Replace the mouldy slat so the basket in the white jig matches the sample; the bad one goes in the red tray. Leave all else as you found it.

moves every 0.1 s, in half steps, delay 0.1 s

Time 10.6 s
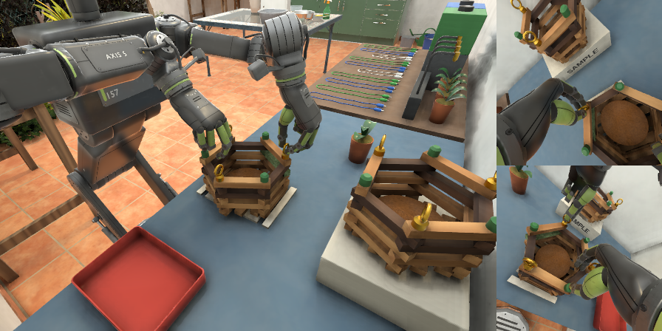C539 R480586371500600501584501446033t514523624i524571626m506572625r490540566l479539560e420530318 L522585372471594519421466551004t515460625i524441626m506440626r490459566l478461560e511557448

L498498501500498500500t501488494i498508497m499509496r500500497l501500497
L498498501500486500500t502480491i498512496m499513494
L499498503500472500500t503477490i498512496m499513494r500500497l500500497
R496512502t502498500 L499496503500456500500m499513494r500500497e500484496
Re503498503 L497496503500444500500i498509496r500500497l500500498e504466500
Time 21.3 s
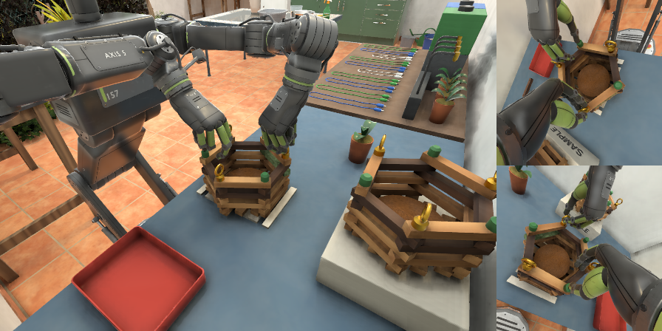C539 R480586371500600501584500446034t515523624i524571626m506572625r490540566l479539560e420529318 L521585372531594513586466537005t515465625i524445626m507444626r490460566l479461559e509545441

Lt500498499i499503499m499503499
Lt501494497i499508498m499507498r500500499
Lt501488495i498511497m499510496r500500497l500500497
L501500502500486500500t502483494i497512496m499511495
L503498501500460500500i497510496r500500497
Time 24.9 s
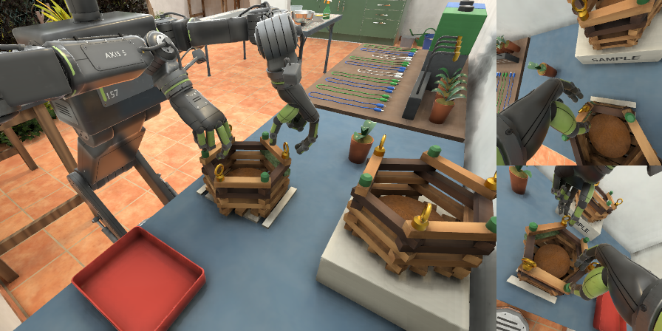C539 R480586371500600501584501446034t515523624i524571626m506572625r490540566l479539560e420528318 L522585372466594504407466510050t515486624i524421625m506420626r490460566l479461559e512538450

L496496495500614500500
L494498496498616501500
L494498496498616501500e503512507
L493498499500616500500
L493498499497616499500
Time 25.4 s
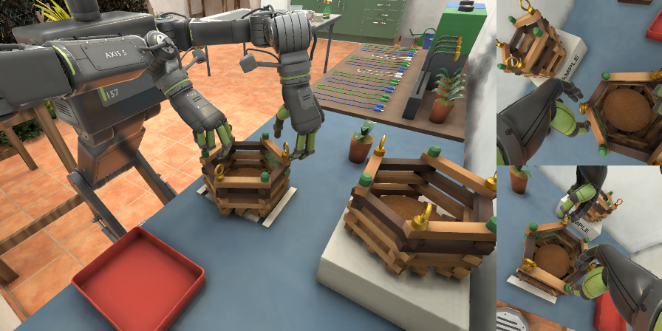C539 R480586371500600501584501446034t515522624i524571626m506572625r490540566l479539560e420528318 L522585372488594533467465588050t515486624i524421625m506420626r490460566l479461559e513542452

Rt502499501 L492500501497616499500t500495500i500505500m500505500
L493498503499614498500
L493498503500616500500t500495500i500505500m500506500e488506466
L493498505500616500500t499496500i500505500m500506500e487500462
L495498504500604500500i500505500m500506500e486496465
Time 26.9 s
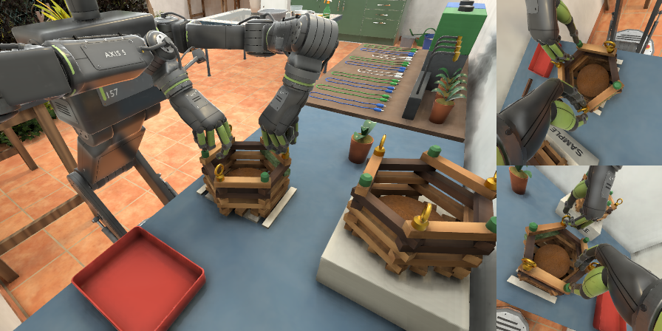C539 R480586371500600501584501446034t515523625i524571626m506572625r490540566l479539560e420528318 L521585372531594513587466536011t515469624i524444626m506441625r490460566l479461559e509544441

Lt500495500i500506500
Lt500495500i499501499
Lt500495500
L502500504t500499500i499503499
Lt500494498i499508498m500503499r500499499
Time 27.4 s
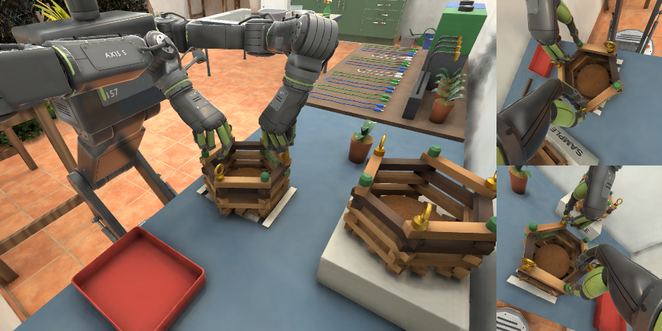C539 R480586371500600501584501445034t515522624i524571626m506572625r490540566l479539560e420528318 L521585372531594513587466536005t515463625i524444626m506441625r490460566l479461559e509544441

Lt501488495i498512496m500506497r500500497l501499498
L502502504t502484494i497513496m500508497
Lr500500497l501500497
Lr500500497l500500498
Lm499506497r500500497l500500498
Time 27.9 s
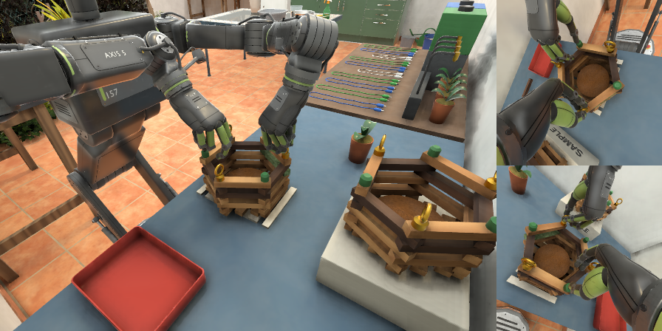C539 R480586371500600501584501445034t516523624i524571626m506572625r490540566l479539560e420528318 L521585372531594513587466536002t515463624i525447626m507443625r490460562l479461556e509544441

Li497510496r500500497l500500498
L503500503500496500500
L503500503500472500500t503484494r500499497l500499498
Rt500498501 L504500500499444498500
L506500500501416497500
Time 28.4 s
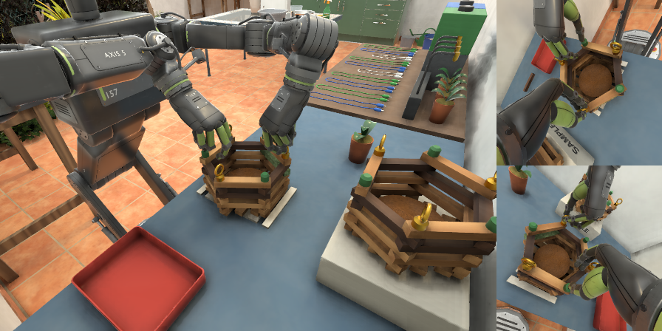C539 R480586371500600501584501446034t516523624i524571626m506572625r490540566l479539560e420528318 L521585372528594519577466554002t514463624i524448626m506442625r490459558l479460553e510545443

L508500499502394499500r499499499l500499498e512494534
L509500501500384500500
L510500503500382500500
L509500505500382500500r500499499l500499499
L509500507502382499500e505484522
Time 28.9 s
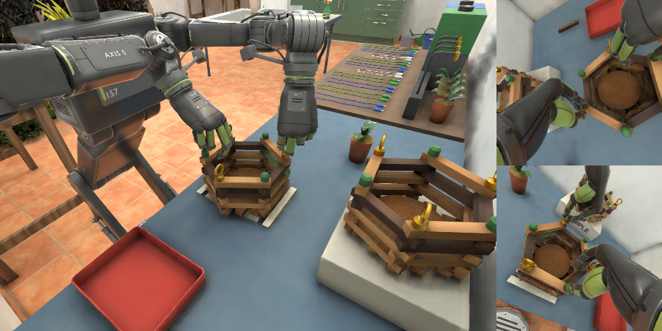C539 R480586371500600501584501446034t515523624i524571626m506572625r490540566l479539560e420528318 L522585371496594534492466594002t514462624i524448626m506442625r490458556l478458551e513543451

L507502508502382499500e502480514
L506502510502382499500e499478503
L505500511502382499500
Rt500498501 L505500511502382499500
L503500512503384501500
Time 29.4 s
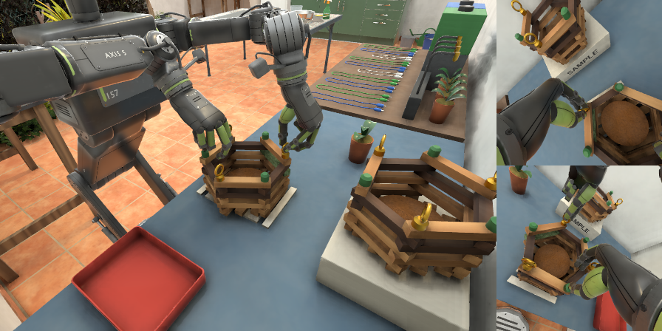C539 R480586371500600501584501446034t515523625i524571626m506572625r490540566l479539560e420528318 L523585372468594511412466534002t515462624i524448626m506442624r490458556l478458551e512539452

L500500511503386501500
L499500509502406499500e491492471
Rt500497500 L499500507502430499500t502488496i498507498m500505498r500499500
L498500505503462501500t501495499i499502500m500501500
L500500504501488502500t500501500i500498500m500498500r500501500
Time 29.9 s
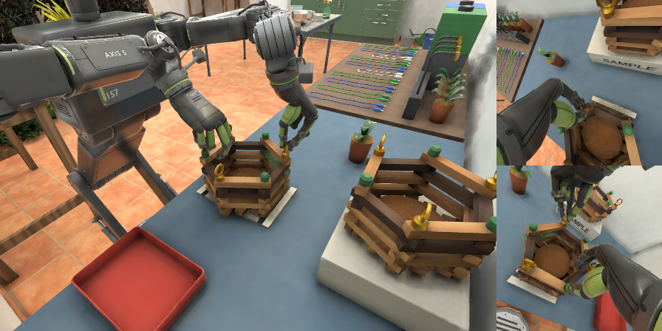C539 R480586371500600501584501446034t515523624i524571626m506572625r490540566l479539560e420528318 L523585372469594487413466464003t515464624i524449626m506443624r490457556l478458551e511537446

Lt500502499i501493501m500496500r500501500
Lt500504499i501490501m500494500
Lt500516500i501474500m500484501r500501504l500502504
Lt500523500i501474500m500480501l500501503
Lt500516500i499481498m500487500r500501507l501502505
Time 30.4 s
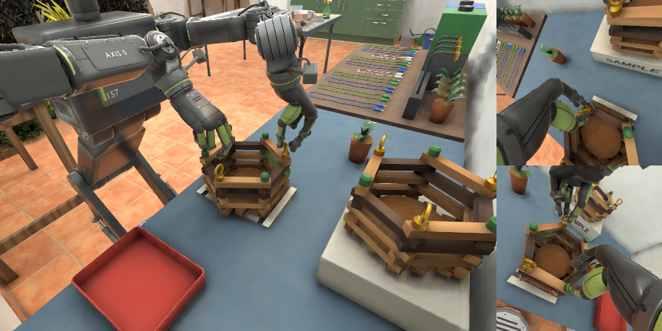C539 R480586371500600501584501446034t514522624i524571626m506572625r490540566l479539560e420528318 L523585373468594487414466463037t515479624i525429627m506426625r490459559l478459553e511538446

Lt500506500i499492498m500495500l501501502
Rt501498501 Lr500500504l500500502
Lr500500502l500500502
Lr500500502
L497498499500504500500l500500502
L499498498500526500500
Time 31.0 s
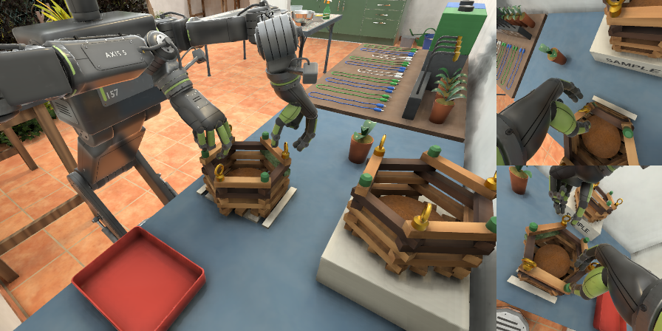C539 R480586371500600501584501446034t515523624i524571626m506572625r490540566l479539560e420528318 L523585373468594487413466464050t515486624i524421625m506421625r490460565l478460557e511538446

L501500497500554500500
L500500496500584500500l501500501
L498498494498606501500e509504527
L496498495497614499500
L494498496497616499500l500501501
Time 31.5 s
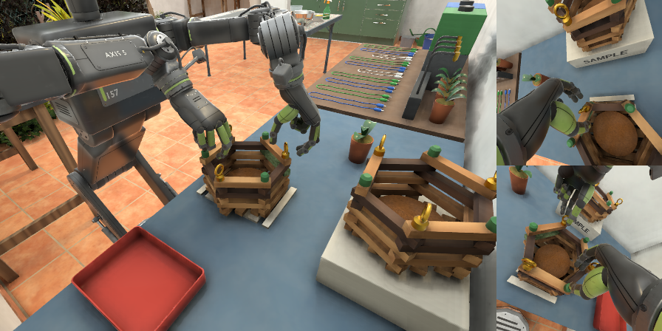C539 R480586371500600501584501446034t515523624i524571626m506572625r490540566l479539560e420528318 L523585372467594511411465529050t515486624i524421625m506421625r490460566l479460559e512539452

Rt501498501 L494498496500616500500e503510507
L495498498500616500500
L493496499498616501500
Rt502497500 L491498499498616501500t500495500i500505500m500505500
L492498501497616499500
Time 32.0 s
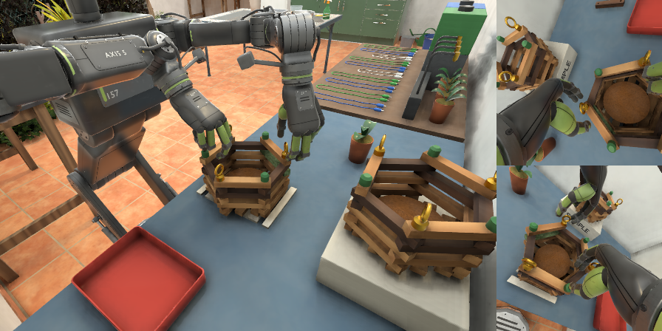C539 R480586371500600501584501446034t515523625i524571626m506572625r490540566l479539560e420528318 L522585372495594534487465593049t515485624i524421625m506421625r490460566l479461560e513543451

L493498503499616498500t500495500i500505500m500505500e492504469
L493498505499616498500t500496500i500505500m500505500e489500463
L493498505500612500500t500496500i500505500m500505500e486500460
L494500507500594500500t500496500i500505500m500505500
L497498503498570501500t500496500i500505500m500505500
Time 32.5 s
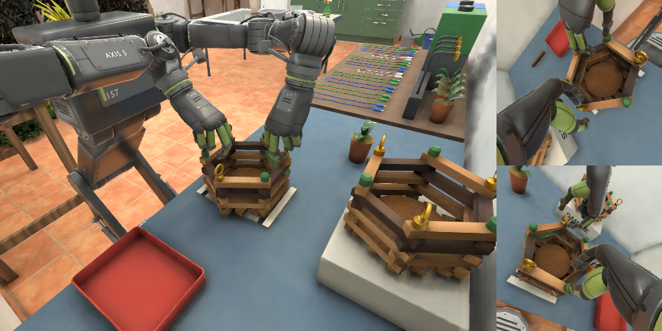C539 R480586371500600501584501446034t515522624i524571626m506572625r490540566l479539560e420528318 L522585372527594521575466556033t515478625i524430625m506430625r490460566l479461560e510544443

L499498503500538500500t500495500i500505500m500505500
Rt502498501 Lt500495500i500505500m500505500
Lt500495500i500505500m500505500
L499500503500500500500t500495500i500505500m500505500
Rt501498501 Lt500495500i500505500m500505500
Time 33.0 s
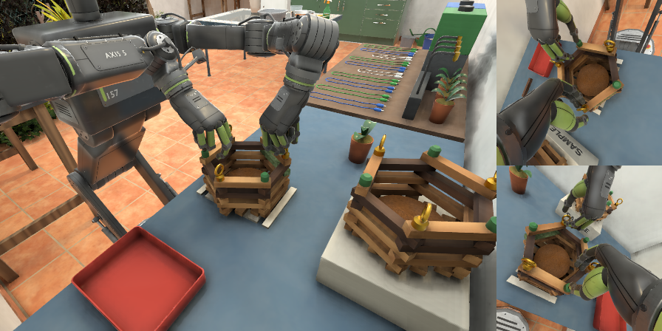C539 R480586371500600501584501446034t515522624i524571626m506572625r490540566l479539560e420528318 L522585372531594513587466537018t515471625i524437625m506438625r490460566l479461560e509545441

Lt500495500i500505500m500500499
Rt501498501 L501498502t500495500i500505500m500499500
Lt500495500i500505500
Lt500495500i500505500
Lt500495500i500506500
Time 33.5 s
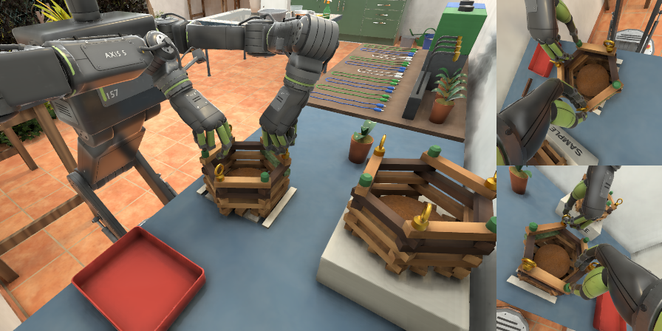C539 R480586371500600501584501446034t515523624i524571626m506572625r490540566l479539560e420528318 L522585372531594513587466537007t515463625i524445626m507438626r490460566l479461560e509545441

Li500500499
Lt500493497i499504497m500504498l500500499
L501500502500496500500t501487495i498507496m499507497r500500497l501500497
L500498500500474500500t502483493i497510496m499509496
L501498497500444500500r500500497l501499497
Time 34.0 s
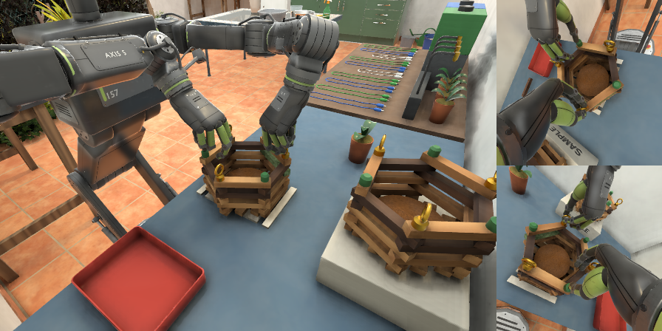C539 R480586371500600501584501446034t515523624i524571626m506572625r490540566l479539560e420528318 L522585372531594515585466540003t515460624i524446625m506439625r490460564l479461558e510545442

L503498497500416500500r500500497l501500497e510496530
L505496496499396498500l500500498
L506496498499386498500r500500497l500500498
L508498499500382500500
L509498501500384500500m500507497r500499497l500499498e507486527
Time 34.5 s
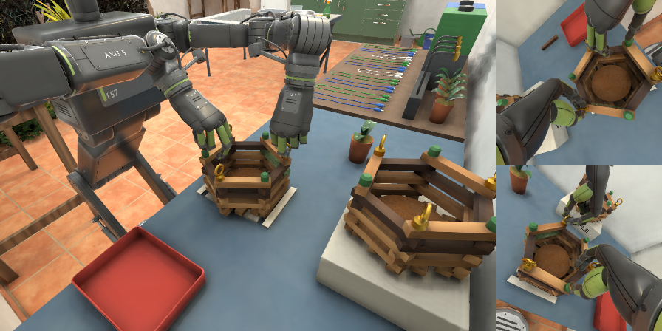C539 R480586371500600501584501446034t515523624i524571626m506572625r490540566l479539560e420528318 L522585372508594533522466592002t515460624i523446625m506440625r490460560l479461554e512544450

L510498503502384499500e503476518
L509498505502384499500
L507498508502382499500r499499498l500499498
L507498508502384499500
L506498509502384499500
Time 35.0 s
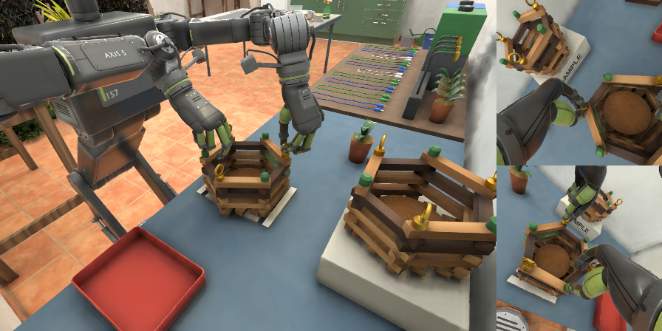C539 R480586371500600501584501446034t515523624i524571626m506572625r490540566l479539560e420528318 L522585372473594522428466560002t515460624i523447625m507440625r490459557l478459552e513539453

L505498511502384499500r500498499l500499500e492482480
L503498512502386499500
Rt500498501 L502498510503404501500
L501496508503430501500t501487495i499505498m499504498
L502496506502462499500t501495499i500501500m500501500
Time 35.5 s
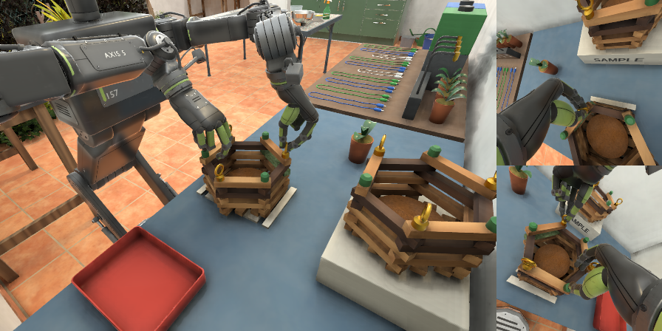C539 R480586371500600501584501446034t516523625i524571626m506572625r490540566l479539560e420528318 L522585372467594490410466473001t515461624i523448625m507441624r490457556l478458551e511537447

Lt500501500i500498500m500499500r500501500
L502498504501498502500t500502499i500496500m500496500
Rt500497500 Lt500503499i500494500m500494500
Lt501516499i500481501m500483501r500500503l500500502
Lt501525499i501477501m500481501r500501504l501502505
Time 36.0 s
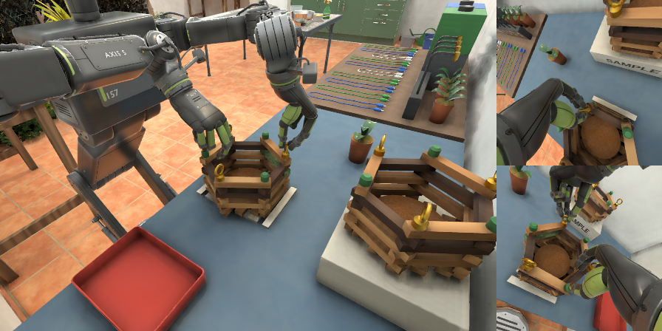C539 R480586371500600501584501446034t515523624i524571626m506572625r490540566l479539560e420528318 L523585373469594487414466463013t515467624i523443625m507436624r490458556l478458551e511537446

Lt500519499m500489500r500502507l501503506
Lt500508500l500501503
Lt500500501i500497500r500501505l500500502
Rt501498501 L498498501500504500500t500498501r500500502l500500502
L499498498500526500500m500500501r500500502
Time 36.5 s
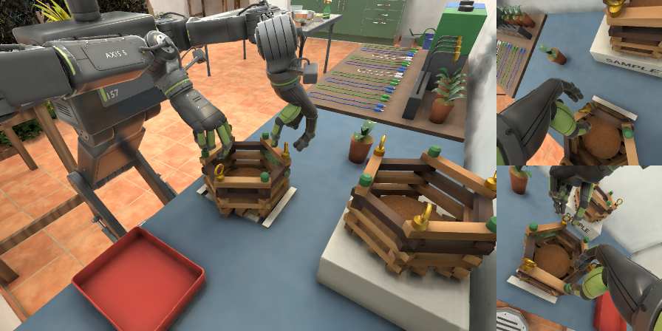C539 R480586371500600501584501446034t515522624i524571626m506572625r490540566l479539560e420528318 L523585373468594487413466464051t515487624i524421626m507421625r490460564l478460557e511537446

L499498498500556500500
L498500496500584500500l501500501e507500523
L498500494498604501500
L498498494498614501500
L496498495499616498500e506510515
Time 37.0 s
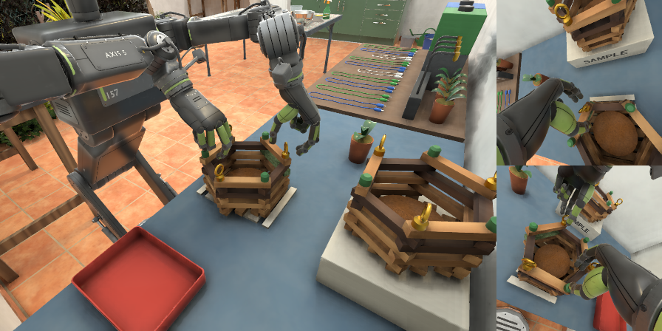C539 R480586371500600501584501446034t515523624i524571626m506572625r490540566l479539560e420528318 L522585372467594511411465529050t515486625i524421626m507421626r490460566l479461559e512539452

L493498494497616499500
L492498497498616501500
L493498499500616500500
L494498500499616498500t500495500i500505500m500506500e497512486
L492498501498616501500
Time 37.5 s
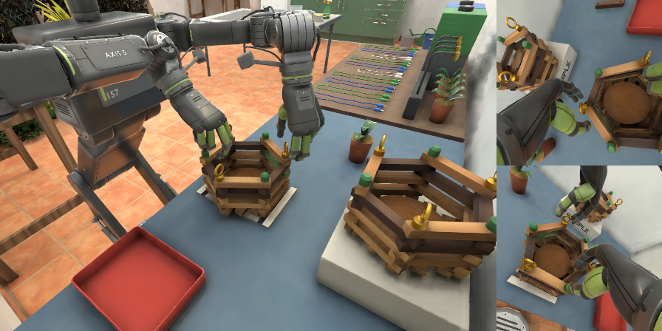C539 R480586371500600501584501446034t515523624i524571626m506572625r490540566l479539560e420528318 L522585372495594534486465593049t515486625i524421626m507421626r490460566l479461559e513543451

L493498503498616501500t500495500i500505500m500506500
Rt502498501 L493498505499616498500t500495500i500506500m500506500
L493498505499612498500t500495500i500506500m500506500e487502462
L493498505500594500500t500495500i500506500m500506500e487496468
L498498505500570500500t500495500i500506500m500506500e491496471
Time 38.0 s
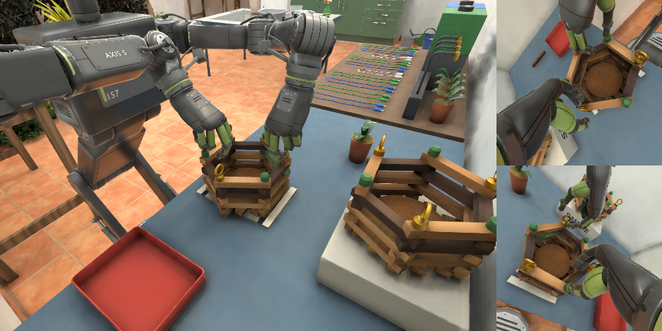C539 R480586371500600501584501446034t515523625i524571626m506572625r490540566l479539560e420528318 L522585372527594521575466557031t515477625i524431626m507432626r490460566l479461559e510544443

L499500503500538500500t500495500i500506500m500506500
L499500503500514500500t500495500i500506500m500506500
Rt501498500 Lt500494500i500506500m500506500
Lt500494500i500506500m500501500
Rt501497500 Lt499494500i500506500m500500499
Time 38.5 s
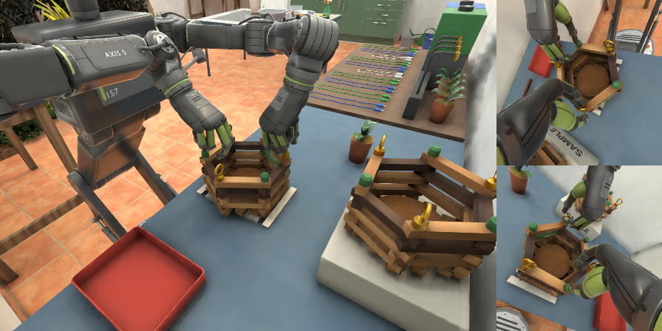C539 R480586371500600501584501446034t515523624i524571626m506572625r490540566l479539560e420528318 L521585372531594513587466536015t516469625i524440626m507439627r490460566l479461559e509544441

Lt499494500i500507500
Lt500494499i500507499
Lt500494499i500504499
Lt500498500
Lt501493498i498506498m499504498r500500499
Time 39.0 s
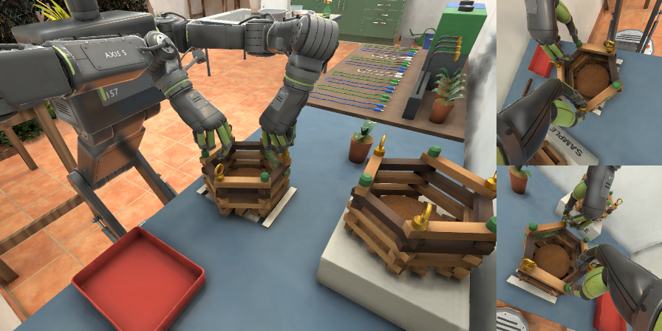C539 R480586371500600501584501445034t515522624i524571626m506572625r490540566l479539560e420528318 L521585372531594513587466536005t515462625i524446626m507439625r490460566l479461559e509544441

Lt502487495i498509497m499507497r500500497l500500497
Rt500498501 Lt502483493i497511496m499509496
Lr500500497
Rt500499501 Lr500500497l501499498
L500498500500484500500m500507497l501499498
L501498497500458500500r500500497l500499498
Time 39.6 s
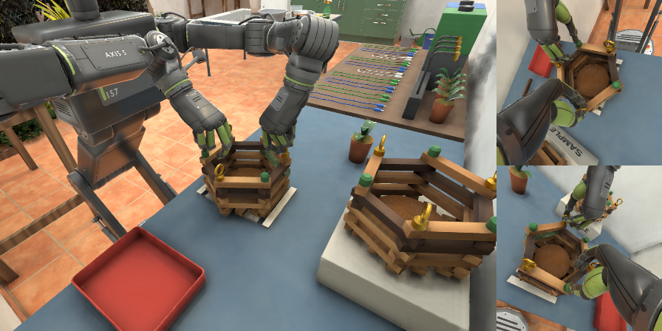C539 R480586371500600501584501446034t515523624i524571626m506572625r490540566l479539560e420528318 L521585372530594515585466540002t514461624i524447626m506440625r490460561l479460555e509545442

L503498497499430498500
L504498498501404497500r500499497l500500498e512496534
L506498498502390499500
Rt501498501 L508498499500386500500t503485494l500499498
L509498501500384500500r499499498l500499498e508484531
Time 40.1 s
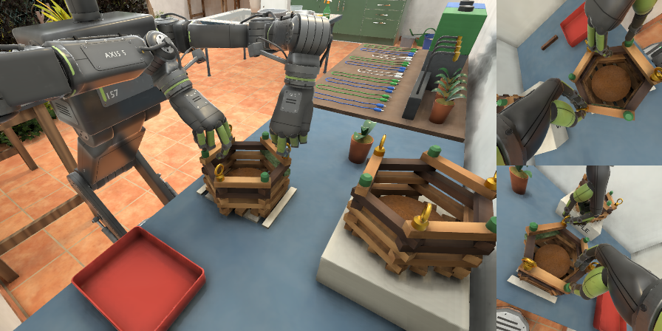C539 R480586371500600501584501446034t515523624i524571626m506572625r490540566l479539560e420528318 L522585372508594533522466591002t514461624i524447626m507440625r490459558l479459552e512544449

L508498503500382500500e506478526
L509498505502382499500
L507498508502384499500r500498499
Rt500498501 L507498508502384499500
L506498509502384499500e495480487
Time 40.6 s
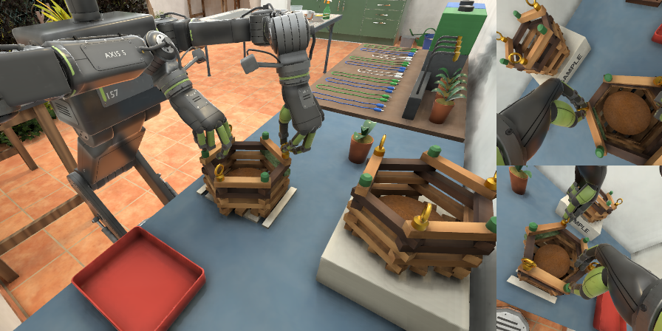C539 R480586371500600501584501446034t515523625i524571626m506572625r490540566l479539560e420528318 L522585372473594521428466561002t515461624i524447626m507440625r490457556l478458551e513540453

L505498511504384498500e492480480
L503498512503384501500e491486471
L502498510503394501500e490494470
Rt500497500 L499498509502416499500e491496473
L499498507502446499500t501491497i499504498m499503499
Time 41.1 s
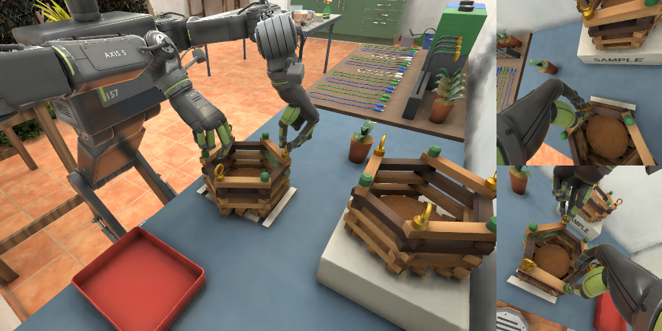C539 R480586371500600501584501445034t515523625i524571626m506572625r490540566l479539560e420528318 L522585372468594490410466473002t515462624i523449626m507441624r490457555l478458551e511536447

Lt500499500i500499500m500499500
L500498504501494502500t500501500i500497500m500497500
Lt500503499i500495500m501495500
Lt500509499i500485500m500490500r500501502l500501501
Lt501524499i500479500m500479501r500502506l501503503
